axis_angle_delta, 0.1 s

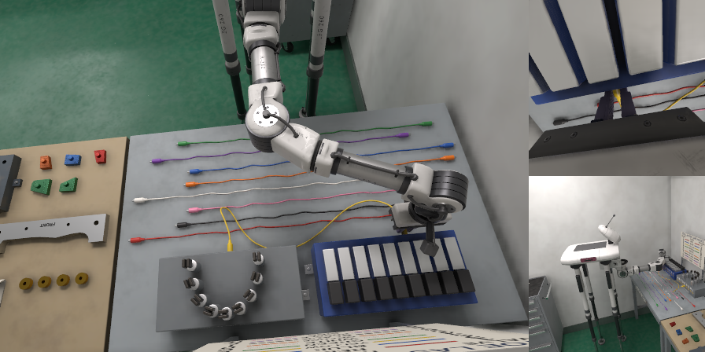R 738 386 53, 6 1 -100, 19 -98 0, 13. Base. Camera 945 106 824, -38 -10 -92, -10 99 -6

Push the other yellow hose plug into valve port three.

position: 0.9 0.2 0.0; rotation: 0.12 -0.97 -0.22 0.4; gripper: 0.0
base: 0.0 0.0 0.0
